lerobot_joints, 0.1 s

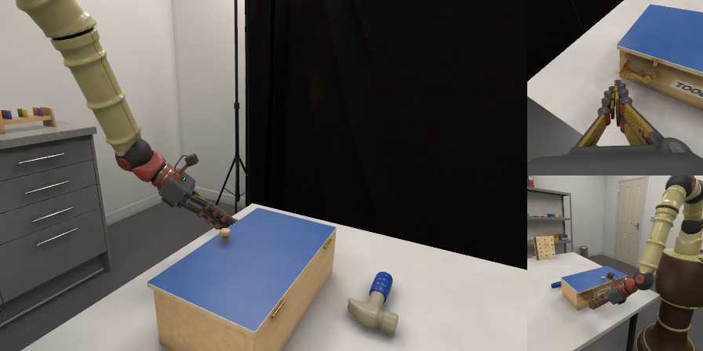R joints -52 40 42 74 -93 45 -31, 599 404 834, 75 -19 -64, -25 -97 -1, 0. Torso joints 280. Camera 490 -339 1205, 26 92 -31, 96 -26 2
{"j1.pos": -51.6, "j2.pos": 39.7, "j3.pos": 41.9, "j4.pos": 74.4, "j5.pos": -92.7, "j6.pos": 44.8, "j7.pos": -30.9, "grip.pos": 0, "t1.pos": 280.1}

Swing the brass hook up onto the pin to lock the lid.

{"j1.pos": -49.9, "j2.pos": 42.2, "j3.pos": 41.7, "j4.pos": 72.0, "j5.pos": -94.3, "j6.pos": 44.1, "j7.pos": -30.8, "grip.pos": 1, "t1.pos": 280.0}
